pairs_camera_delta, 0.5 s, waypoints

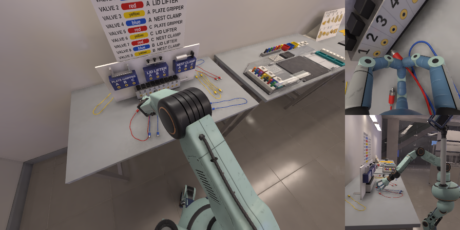R -172 -100 828, -16 -24 96, 41 86 29, 1, tips 0 -8 130, 9 2 133, -8 3 133. Base. Head 19 57. Camera 673, 0 -55 -84

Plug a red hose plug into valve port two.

position x=-2 y=-4 z=+1 rotation rx=+0.3 ry=+0.4 rz=+0.2 grip=-1 thumb thumb_x=+0 thumb_y=+3 thumb_z=-2 index index_x=-11 index_y=-4 index_z=-8 middle middle_x=+11 middle_y=-4 middle_z=-8
